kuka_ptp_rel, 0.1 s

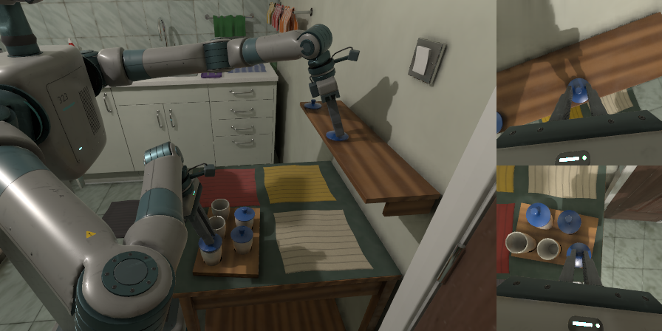R joints 74 45 -94 143 -127 94 -77, 449 -188 870, 30 -3 -95, -9 -100 0, 17. L joints 93 5 -77 53 72 -84 35, 847 7 1080, 37 -7 -93, -20 -98 0, 34. Torso joints 708. Base. Camera 525 -715 1437, 6 84 -54, 100 -8 -2

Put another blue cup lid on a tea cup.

R: PTP_REL {A1 -0.22, A2 -0.01, A3 -0.15, A4 -0.13, A5 -0.34, A6 -0.11, A7 -0.05}
R: GRIP(13.0)
